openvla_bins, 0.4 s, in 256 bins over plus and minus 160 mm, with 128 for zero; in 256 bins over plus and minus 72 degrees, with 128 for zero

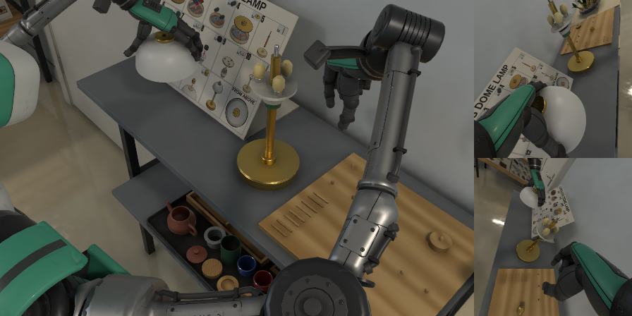R 158 -74 773, 0 71 70, -22 -69 69, 24, tips 15 20 124, 15 74 126, 6 43 74, -10 41 66, -22 39 59. L -162 -222 1090, 0 71 70, -100 -4 4, 96, tips 15 32 110, 21 -121 114, 4 -122 115, -12 -119 115, -28 -115 94. Base. Camera 770, 1 -71 -71

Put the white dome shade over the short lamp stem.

128 128 128 128 128 128 64 128 128 128 128 128 128 128 128 128 128 128 128 128 128 128 172 118 69 128 119 119 255 128 129 127 129 127 127 128 128 128 128 128 128 128 128 128 128 128 128
